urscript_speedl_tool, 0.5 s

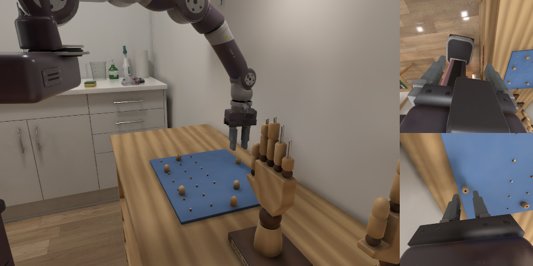R 129 318 836, -2 100 -1, -95 -2 -32, 32. L -470 119 869, 0 100 0, 100 0 8, 94. Base. Camera 394, 0 31 95, 100 0 0

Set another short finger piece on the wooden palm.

speedl(in_tool([-0.005, -0.003, 0.012, 0.00, 0.00, 0.00]), a=5) # right
rq_move(169) # right
speedl(in_tool([0.000, 0.000, 0.000, 0.00, 0.00, 0.00]), a=5) # left
rq_move(0) # left
set_base([0.000, 0.000, 0.000])
